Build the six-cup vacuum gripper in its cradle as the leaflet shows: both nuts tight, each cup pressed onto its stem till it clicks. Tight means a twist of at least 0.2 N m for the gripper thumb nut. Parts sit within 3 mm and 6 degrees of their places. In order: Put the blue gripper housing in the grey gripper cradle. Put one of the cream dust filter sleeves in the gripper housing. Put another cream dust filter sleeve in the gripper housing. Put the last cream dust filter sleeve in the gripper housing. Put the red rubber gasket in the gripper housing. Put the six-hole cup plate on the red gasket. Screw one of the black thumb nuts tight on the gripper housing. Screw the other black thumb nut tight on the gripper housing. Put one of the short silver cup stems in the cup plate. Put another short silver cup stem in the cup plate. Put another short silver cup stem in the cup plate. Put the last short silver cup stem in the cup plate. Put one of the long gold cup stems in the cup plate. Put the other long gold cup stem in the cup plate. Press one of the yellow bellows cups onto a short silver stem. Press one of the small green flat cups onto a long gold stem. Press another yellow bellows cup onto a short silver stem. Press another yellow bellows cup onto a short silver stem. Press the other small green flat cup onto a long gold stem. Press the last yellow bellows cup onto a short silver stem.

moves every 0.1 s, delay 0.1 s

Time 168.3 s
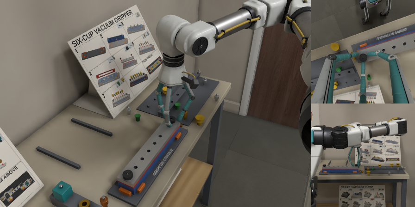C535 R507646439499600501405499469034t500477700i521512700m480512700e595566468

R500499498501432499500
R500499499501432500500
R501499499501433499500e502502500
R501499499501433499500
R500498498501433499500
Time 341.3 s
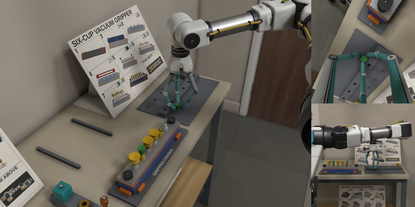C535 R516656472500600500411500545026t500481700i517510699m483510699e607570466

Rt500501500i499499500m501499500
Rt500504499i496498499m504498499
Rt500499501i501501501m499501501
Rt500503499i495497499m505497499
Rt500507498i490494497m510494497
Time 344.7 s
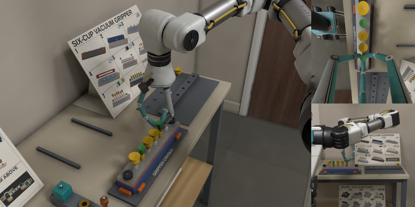C535 R498637423500600500449500586014t500486699i512506698m489506699e579554466

R500496500498500499500i488495496m511493495
R501498499
hold
hold
hold
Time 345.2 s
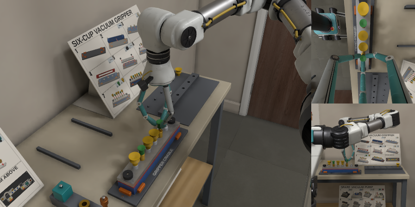C535 R498636424501600497449503586014t500487699i511507698m488506698e579554466

hold
R500499499
Ri489493495m512494495
hold
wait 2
R500500498
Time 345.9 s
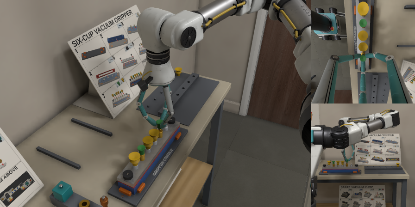C535 R498636424501600497449503586014t500487699i512507698m489506698e579554466

R500501498499500500500
hold
R500501499
R500502499
R500503499
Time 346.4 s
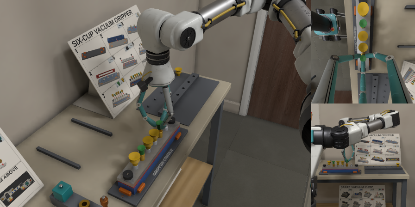C535 R498637424501600496449504586014t500487699i512507698m489506698e579555466

R501504499
R501505499
R501505499
R500505498i490495497
R500503498
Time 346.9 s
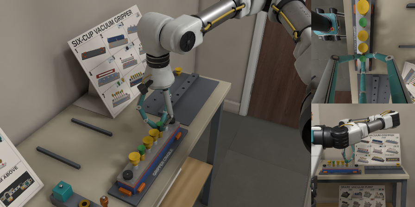C535 R498640424501600496449504586011t500488698i510506697m490506697e579556466

R500501498500500500500
hold
hold
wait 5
R501500499t500512495i484491493m516491493
R501501499t500518493i477487490m522488490
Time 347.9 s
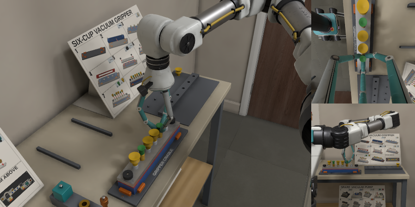C535 R498640424501600496449504586011t500488698i510506698m490506697e579556466

R500502499i477487489m522487490
R500503499m522487490
R500504499
R500504499
R500504499
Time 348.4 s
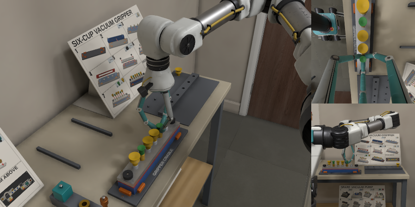C535 R498641424501600496449504586009t500489698i509505697m491505697e579556466

R500499499
hold
hold
hold
hold
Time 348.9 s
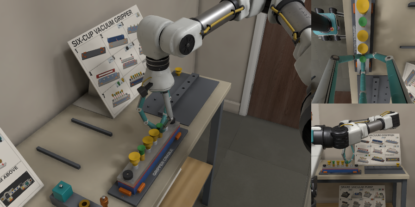C535 R498641424501600496449504586009t500489698i509505697m491505697e579556466

hold
Rt500514494i482489492m519489491
Rt500506498i492495497m508495497
Rt500499500i500501500m500500501
Rt500499500i501501500m499501500
Rt500499500i501501500m499501500
Rt500498500i502501500m498501499
Rt500496500i504502500m496502500
Rt500493501i506503501m494504501
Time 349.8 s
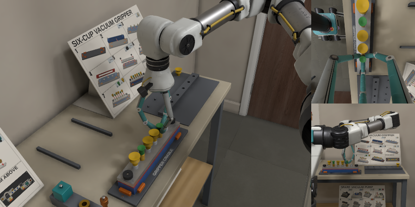C535 R498641424501600496449504586017t500485698i512507697m487507697e579557466

Ri506503501
Rt500496501i504502501m496503501
R501498498i503502501
R501491499m498501501
R501481501
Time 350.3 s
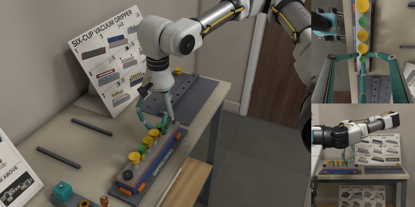C535 R498641424501600496449504586031t500478699i519511699m481511699e579556466

R503475515
R507475532t500499500
R510484547
R512495555e531509502
R512502559501500500500
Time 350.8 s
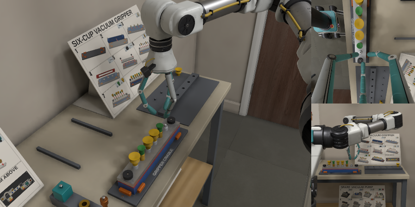C535 R501633438501600496449504586032t500478699i519511699m481511699e589557467

R512505559
R513506559502500500500
R513507559
R513506560
R513506560502500500500e511507499
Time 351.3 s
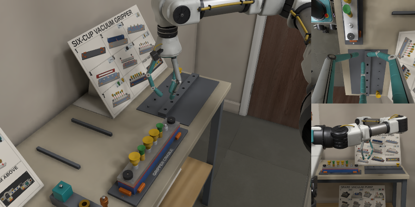C535 R506636466501600497449503586032t500478699i519511699m481511699e598563467

R513506559
R512505559
R512506559
R512506559502500500500
R512506559e493500502
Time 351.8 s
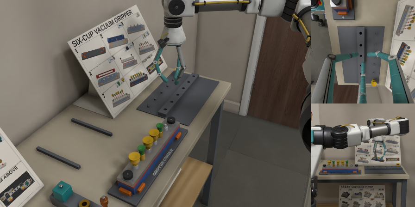C535 R512639493501600497449503586032t500478699i519511699m481511699e600565467

R512506559
R512505559
R512506559502500501500
R512507558
R512508554
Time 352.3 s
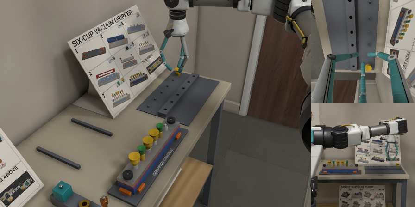C535 R517643521500600498449501586032t500478699i519511699m481511699e593566468

R510511542502500500500
R506514528e477505501
R503512513e486503500
R502507504
R501502500
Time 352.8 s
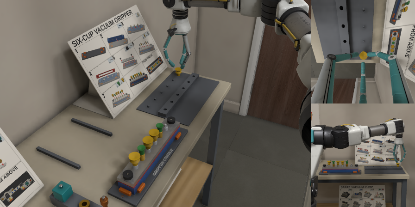C535 R520648533500600499449501586032t500478699i519511699m481511699e586567468

R501500498
hold
hold
hold
R500505498t500495500i505503500m495503500
R499511498
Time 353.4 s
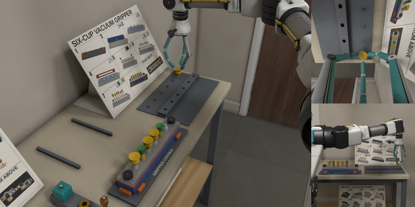C535 R520649534500600500449500586032t500477699i519511699m480511699e586567468

R499514498m496502500
R500511498
R501506498
hold
hold
